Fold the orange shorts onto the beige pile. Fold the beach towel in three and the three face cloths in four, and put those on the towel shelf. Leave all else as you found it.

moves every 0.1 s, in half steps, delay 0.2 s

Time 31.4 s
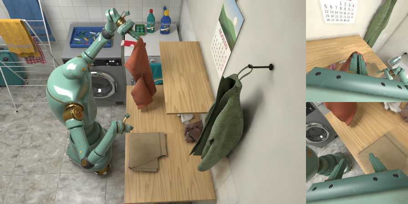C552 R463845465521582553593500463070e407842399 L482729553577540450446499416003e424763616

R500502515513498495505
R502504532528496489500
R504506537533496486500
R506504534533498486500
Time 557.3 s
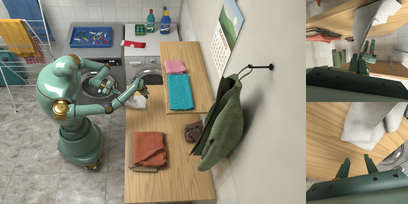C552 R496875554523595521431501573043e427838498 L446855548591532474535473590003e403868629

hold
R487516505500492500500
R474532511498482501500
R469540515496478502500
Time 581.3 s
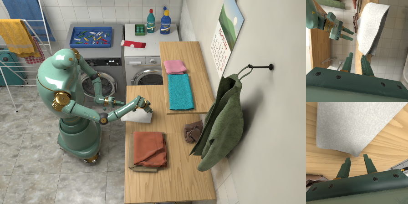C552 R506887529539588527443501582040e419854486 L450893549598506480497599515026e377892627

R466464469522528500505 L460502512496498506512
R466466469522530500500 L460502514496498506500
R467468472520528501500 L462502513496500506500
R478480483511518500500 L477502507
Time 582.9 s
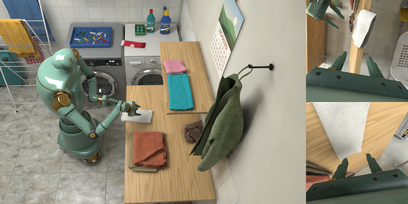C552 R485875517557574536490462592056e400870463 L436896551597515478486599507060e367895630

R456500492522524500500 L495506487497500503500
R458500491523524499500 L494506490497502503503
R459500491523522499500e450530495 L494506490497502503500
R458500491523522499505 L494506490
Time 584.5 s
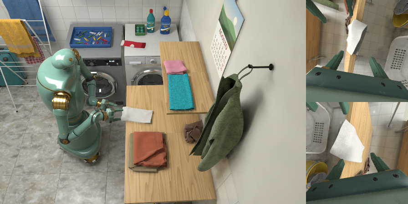C552 R448884514584538538524410537080e341894468 L434901543595519477481598505078e366896623

R472562505520512490500 L500504494
R469564504520512490503 L500504494500500500503
R468564502520512490500 L498504494
R472562501518512491500 L498504494
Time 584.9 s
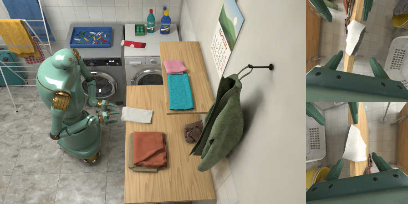C552 R441894515590527535521404519087e322893476 L434903542595519477481598505081e366896622

R482538499510508494500
hold
R500502500 L500500500
hold
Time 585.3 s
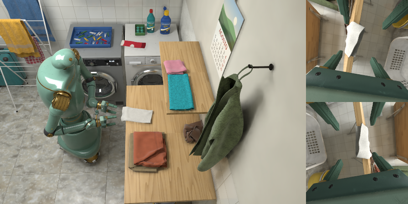C552 R436905515594518531516402507090e312889480 L434903541595519477481598505084e366897620

hold
hold
L501500502
hold
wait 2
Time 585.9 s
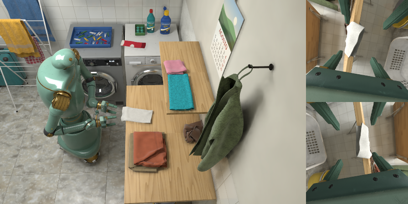C552 R436906515594517530516402507090e312889480 L434904541595519477481598505084e366897620

R523494508502510499500 L523494503500510500503
R540492514502518499500 L543490504500518500500
R533494512500514500500 L535492505500514500496
R510498504e510506513
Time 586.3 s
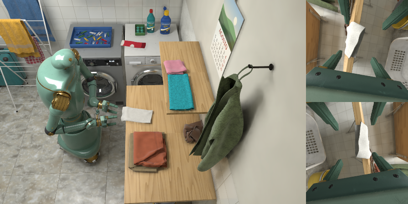C552 R439905516595517526516401505090e313891483 L437903541594519473482598505087e368896622

Re505502481 L497498499500502500500
R507498501500504500500e510504494 L507498501500504500500
R531494511500512500500e523512547 L530494505500512500500
R538492514500516500500e530512572 L537492506500516500500
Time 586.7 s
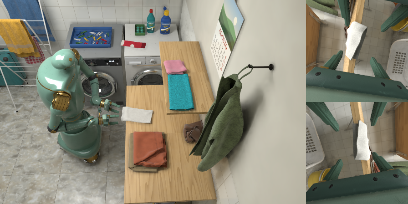C552 R442905516596517521516401504090e316893491 L441902541593519467482598506083e373894626

R525494509e520508544 L523496503500512500500
R506498504501504502500e508504503
R504498500e508504492 L505498496500502500503
R520494502500504500500e519506505 L520494496500502500500
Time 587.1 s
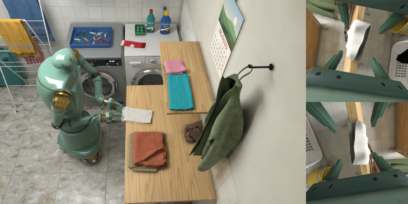C552 R448904519597517514517402503090e320895500 L446902542590519460482598508083e378890631

R532492504e532510515 L530496494500504500494
R536492504500504500500e536510513 L533498491500506500500
R528490504500504500490e531508507 L525496492500504500489
R509484501 L511490495
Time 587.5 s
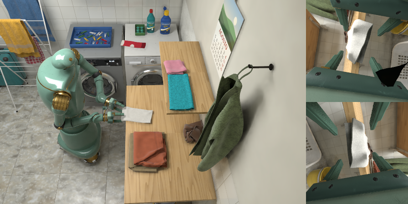C552 R452903519598517512517402503090e324896500 L451901541589519458482598508080e381889631

R496480500500500500490 L499486498500500500489
R493478499 L496484500
R493480499500500500491 L496486500500500500492
R490482497 L495488498
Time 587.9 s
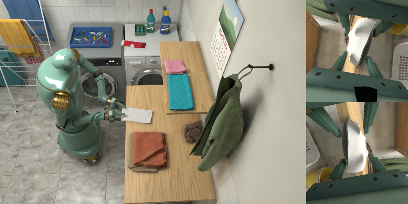C552 R454900519598517511517402502070e328897501 L453899540588519457483598508058e383887630

R488484496500500500491 L495488498500500500492
R487482495 L495488498
R485484495500500500490 L495490498500500500490
R482484494 L495490498
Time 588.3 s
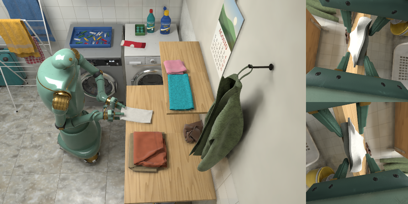C552 R452896519598518511517402502052e327897500 L452896540588519457482598508042e383887630

R485488495 L495490498
R492494497 L497494499
hold
hold
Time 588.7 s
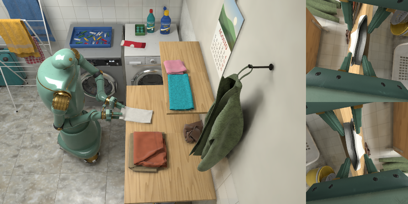C552 R449893518598518511518402502042e324896498 L451895539588519457482598508032e383888630

hold
R494500500500500500494 L494500500500500500497
R487502501500500500482 L490500502500500500490
R487506499 L490502502
R489510500500500500490 L492504501500500500490
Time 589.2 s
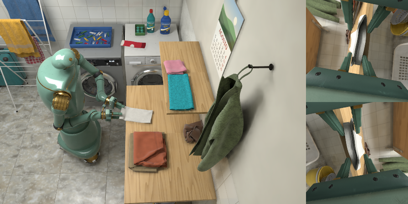C552 R448893517598518511518402502024e322896498 L450895540588520457482598508022e383888630

R494510500 L494506500500500500490
R496508500500500500493 L496506502500500500493
R497508499500500500493 L496508502500500500493e504498505
R499508498 L496508502
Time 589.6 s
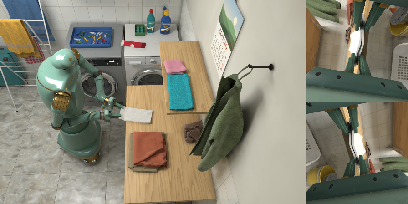C552 R447895517598518511518402502014e321895498 L449896540588520457482598508014e382888630

R499506498
hold
R498500501500500500490
hold
